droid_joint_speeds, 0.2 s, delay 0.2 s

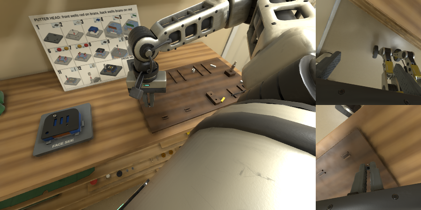R joints 109 63 -117 131 -90 77 -71, 328 -232 81, -1 -1 -100, 69 73 -1, 9. L joints 103 83 -79 124 -74 109 -140, 310 342 223, 0 0 -100, -7 -100 0, 110. Torso joints 413. Base. Head -44 51. Camera 95 -53 430, 46 -43 -78, -69 -72 0

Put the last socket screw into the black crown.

[-0.19, -0.83, 0.24, -0.62, 0.17, 0.00, -0.84, 1.00, 0.00, 0.00, 0.00, 0.00, 0.00, 0.00, -0.01, 0.00, 0.000, 0.000, 0.000, 0.00, 0.00, 0.00]
